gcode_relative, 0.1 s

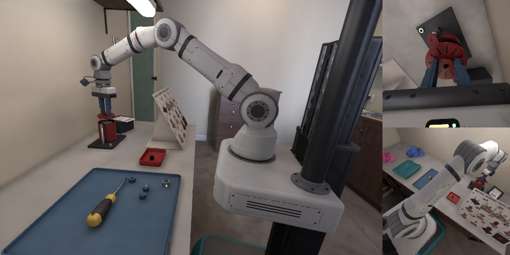R 741 -126 940, 0 0 -100, 98 -21 0, 29. Base. Camera 156 613 1164, 19 -93 -31, -97 -22 6

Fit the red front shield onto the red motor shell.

G91 G1 X0.2 Y0.0 Z-1.8 A0.0 B0.0 C0.0 S0.0
